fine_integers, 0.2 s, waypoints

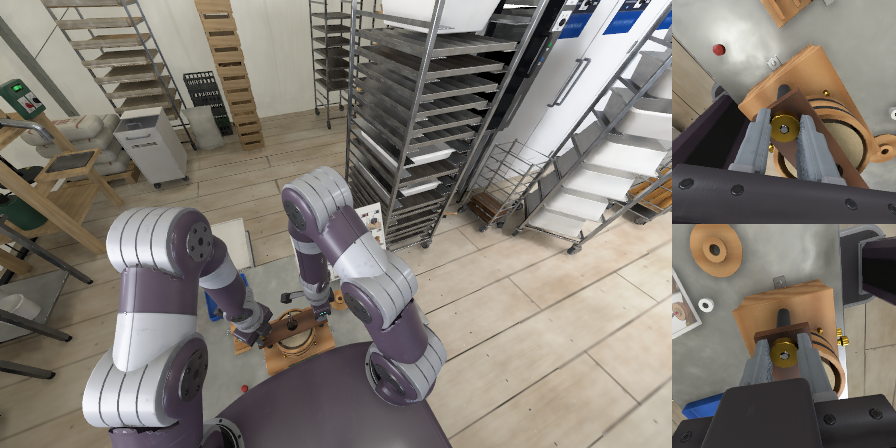R 300 -96 208, 0 0 -100, -100 6 0, 28. L 302 89 208, 0 0 -100, 67 -74 0, 28. Base. Camera 15 -32 932, 63 -26 -73, -39 -92 0
30040,-9590,20822,21529,-22841,61,2815,30236,8861,20821,-29278,-11350,11,2826,0,0,0

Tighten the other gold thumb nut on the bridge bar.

29954,-9548,20752,16401,-26838,-19,20,30416,9017,20755,-30973,-5156,37,0,10,-1,3
